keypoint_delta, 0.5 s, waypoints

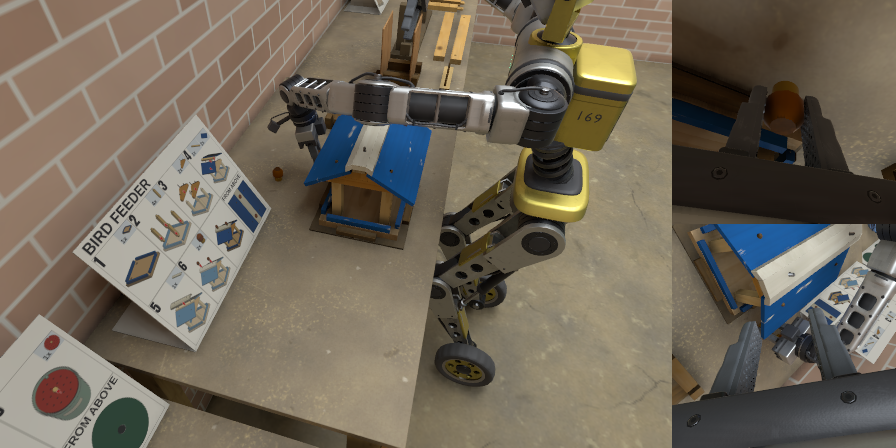R 173 430 1071, -26 71 -65, -26 -70 -66, 40. L -53 737 968, 24 97 -1, 5 0 100, 29. Base. Camera 794, 0 72 69, 100 0 0

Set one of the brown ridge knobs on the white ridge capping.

R500500500 L527314488491501489505501547 B500500500
